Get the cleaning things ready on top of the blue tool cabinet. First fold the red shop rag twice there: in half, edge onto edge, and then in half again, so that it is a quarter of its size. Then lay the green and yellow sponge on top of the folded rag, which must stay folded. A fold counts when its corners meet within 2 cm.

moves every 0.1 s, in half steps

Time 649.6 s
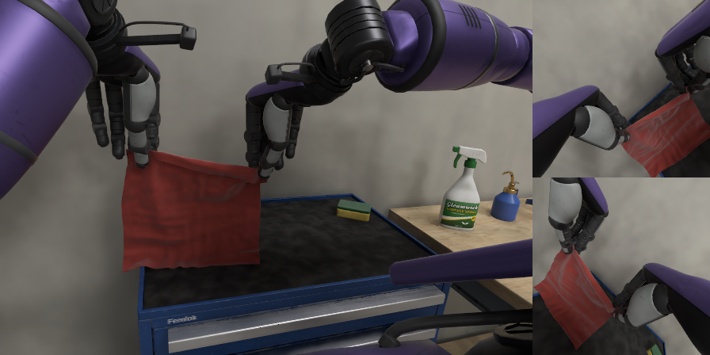C519 R499558425489597521452476584000t525571718i538593721m508585718r478588713l452592691e643498409 L440549410497598521511521403000t526429718i538408721m507412720r478412713l452409691e420571281

R483540530 L487540522
R483538530501500502500 L485540523
R486536531 L488538526
R487538535 L486536533
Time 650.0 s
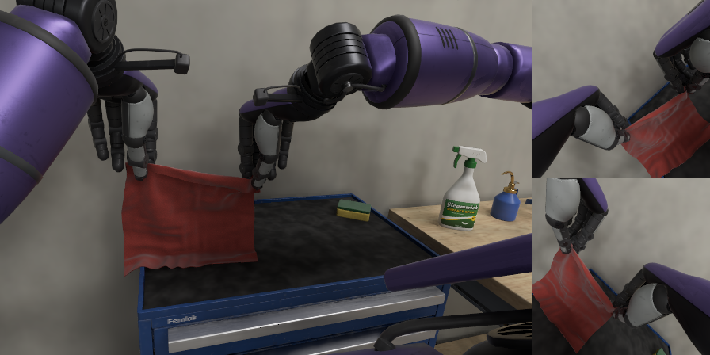C519 R495566431490597521452477585000t525571718i538593721m508585718r478588713l452592691e640504410 L437557415497598520511520403000t526429718i538408721m507412720r478412713l452409691e421574281

R485542542 L487544541
R486546543 L483546542
R487542541 L485544540
R486540537 L487540539
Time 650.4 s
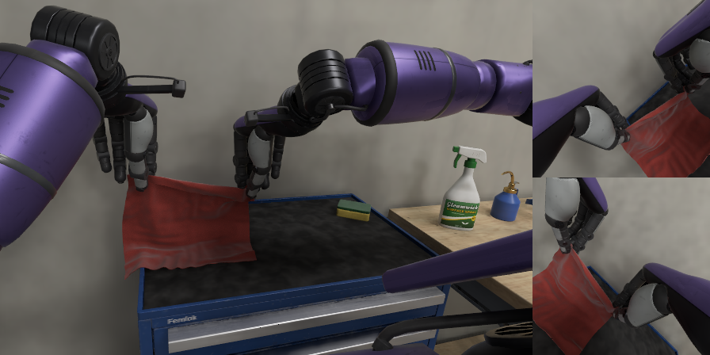C519 R492576442490597520452477585000t525571718i538593721m508585718r478588713l452592691e639510411 L434568426498598519511520403000t526429718i538408721m507412720r478412713l452409691e422579285

R487542539 L487540539
R487540539 L486540537
R494524524 L491526522
hold
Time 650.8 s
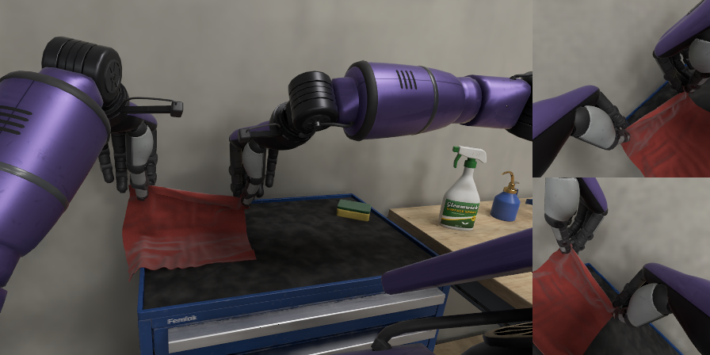C519 R489585450490597520452478585000t525571718i538593721m508585718r478588713l452592691e637515412 L431576434498598519511519403000t526429718i538408721m507412720r478412713l452409691e424582289

hold
R502494495 L502494493
hold
hold
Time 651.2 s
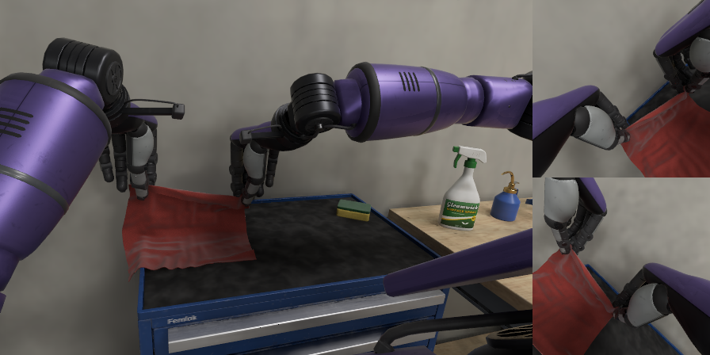C519 R489584449488597521452476584000t525571718i538593721m508585718r478588713l452592691e638515412 L431576433497598521511521403000t526429718i538408721m507412720r478412713l452409691e424583287

hold
hold
hold
hold
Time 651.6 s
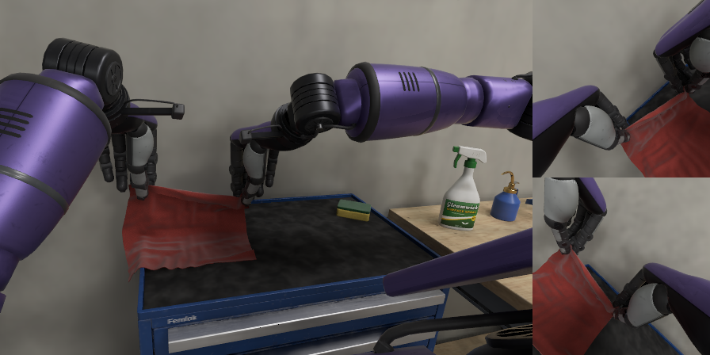C519 R489584449488597521452476584000t525571718i538593721m508584718r478588713l452592691e637515412 L431576433497598521511521403000t526429718i538408721m507412720r478412713l452409691e424583287

hold
hold
hold
L501498497
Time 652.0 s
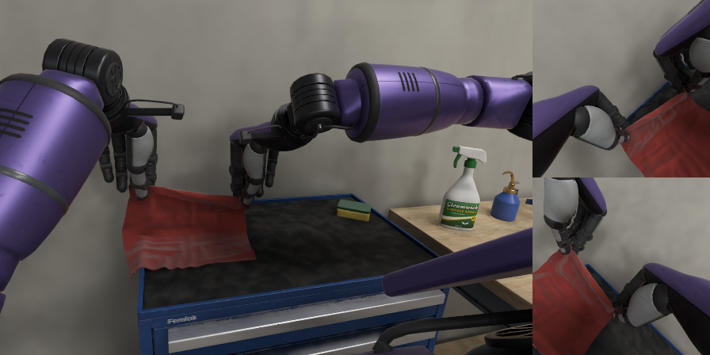C519 R489584449488597521452476584000t525571718i538593721m508585718r478588713l452592691e637515412 L431576433497598521511521403000t526429718i538408721m507412720r478412713l452409691e424583287

hold
hold
hold
hold
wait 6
